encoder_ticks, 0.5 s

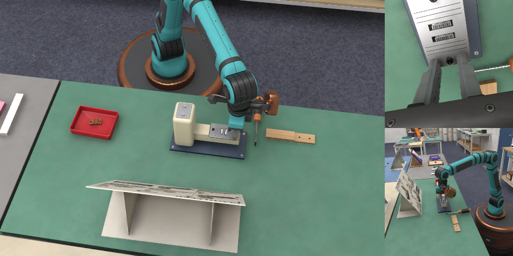R joints -29 16 81 0 83 -61, 726 363 96, 0 0 -100, -100 1 0, 22. Camera 1518 351 1295, -54 -9 -83, -14 99 -2
1722,2226,2968,2047,2996,1359,22

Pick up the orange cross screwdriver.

1723,2226,2960,2046,3003,1359,22
